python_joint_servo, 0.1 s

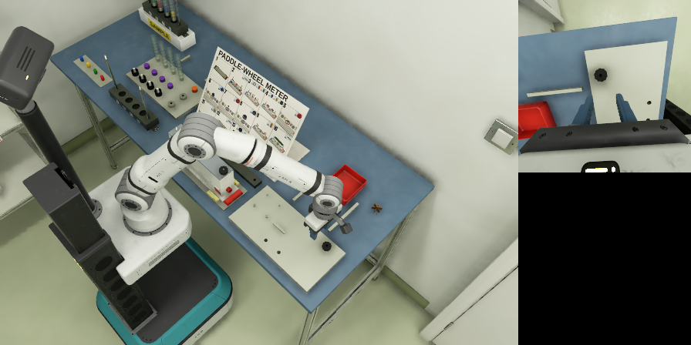R joints 56 31 89 0 61 -144, 383 -476 72, -1 0 -100, -100 2 1, 42. Torso joints 420. Base. Camera -207 -819 1356, 39 40 -83, 72 -69 0
arm.servo_j([0.972, 0.534, 1.554, -0.007, 1.059, -2.515])
arm.gripper.move(0.042)
torso.move(0.420)
base.move(0.000, 0.000, 0.000)

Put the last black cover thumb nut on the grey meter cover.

arm.servo_j([0.991, 0.616, 1.469, -0.003, 1.053, -2.630])
